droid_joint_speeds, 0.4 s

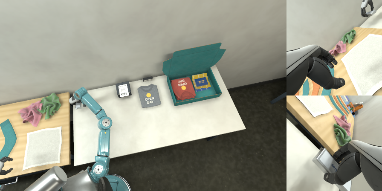R joints 115 42 -64 54 97 -83 -52, 722 -326 100, 15 -9 -98, 48 88 -1, 39, tips 15 19 124, 21 73 125, 4 74 125. L joints 129 69 -65 124 90 -76 35, 531 229 203, 23 -11 -97, -87 42 -26, 44, tips 15 -18 125, 21 -77 125, 4 -76 126. Torso joints 74. Base. Camera -63 -506 1344, 37 -21 -90, -59 -81 -5

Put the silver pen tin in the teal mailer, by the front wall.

[0.06, 0.18, -0.05, 0.71, -0.26, 0.12, 1.01, 0.74, 0.000, 0.000, 0.000, 0.000, 0.000, 0.000, 0.000, 0.000, 0.000, 0.00, 0.00, 0.00, 0.00, 0.00, 0.00, 0.00, 0.54, 0.000, 0.000, 0.000, 0.000, 0.000, 0.000, 0.000, 0.000, 0.000, 0.000, 0.000, 0.000, 0.000]
